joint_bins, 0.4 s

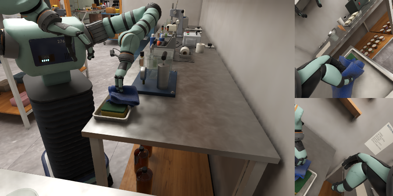R joints 128 59 -87 114 -119 57 -129, 504 16 256, 19 21 -96, 81 53 27, 52, tips 13 7 105, 18 72 105, 4 71 106. L joints 114 86 -105 131 91 -41 42, 452 170 79, 0 0 -100, -71 71 0, 9, tips 18 -27 104, 17 -49 105, 3 -48 105. Torso joints 183. Camera 1082 -151 427, -71 52 -48, 58 82 3

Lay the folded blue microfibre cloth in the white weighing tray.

128 128 128 128 128 128 128 166 128 128 128 128 128 128 128 128 128 125 132 127 133 121 128 131 0 128 128 128 128 128 128 128 128 128 128
